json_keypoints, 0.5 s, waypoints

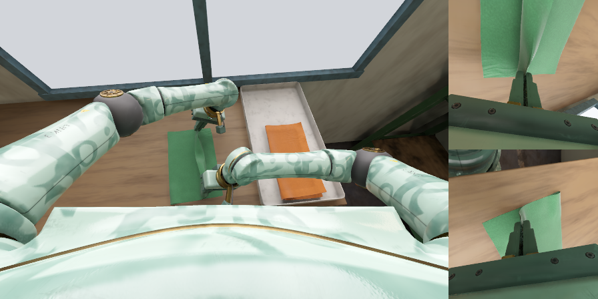R 239 56 828, -8 50 -86, -14 85 51, 3. L 485 105 827, -4 51 -86, -13 85 51, 3. Base. Head 0 64. Camera 117 0 1385, 44 0 -90, 0 -100 0
{"right": {"points": [248.3, -3.6, 931.8, 240.3, 46.7, 822.6, 237.1, 66.0, 834.1]}, "left": {"points": [488.8, 43.4, 930.4, 483.0, 114.2, 833.0, 486.0, 95.0, 821.5]}, "base": [0.0, 0.0, 0.000], "head": [-0.001, 1.118]}

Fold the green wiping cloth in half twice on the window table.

{"right": {"points": [253.1, -22.6, 907.5, 243.9, 36.1, 802.8, 241.2, 52.4, 814.1]}, "left": {"points": [493.5, 24.1, 906.2, 485.9, 100.0, 812.9, 488.4, 83.5, 801.5]}, "base": [0.0, -0.1, 0.000]}
